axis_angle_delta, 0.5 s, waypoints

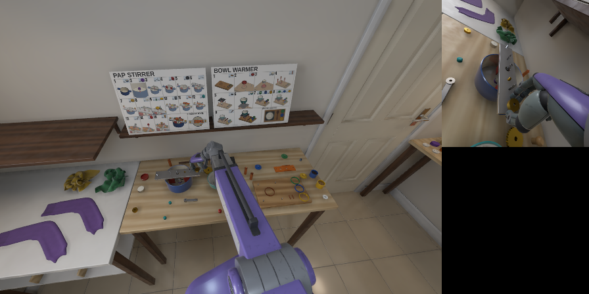R 661 -12 110, 0 -1 -100, 75 67 0, 25, tips 15 29 121, 24 68 122, 6 68 122, -7 29 64, -18 30 56. Base. Camera 31 135 892, 66 -31 -69, -43 -90 0

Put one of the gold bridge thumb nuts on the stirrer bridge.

position: 0.1 -0.1 0.1; rotation: 0.01 0.00 1.00 42.9; gripper: 2.3; thumb: 0.0 0.0 0.0; index: 0.0 0.0 0.1; middle: 0.0 -0.2 0.0; ring: 0.0 0.0 -0.1; little: 0.1 0.0 0.0
base: 0.0 0.0 0.0
